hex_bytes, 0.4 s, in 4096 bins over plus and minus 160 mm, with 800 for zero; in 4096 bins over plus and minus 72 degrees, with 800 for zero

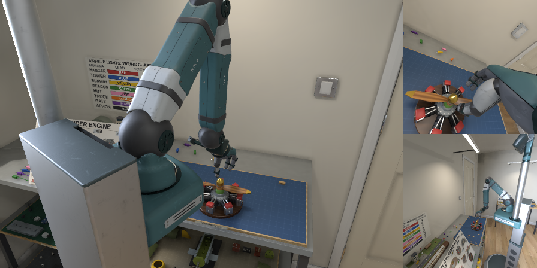R 74 620 894, -9 99 9, 67 -1 74, 46, tips 14 16 124, 24 77 125, 6 77 125. Base. Camera 794, 0 47 89, 100 1 0

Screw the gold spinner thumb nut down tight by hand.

7667AF66B81A75E75185E800800800800800800800800800800800800
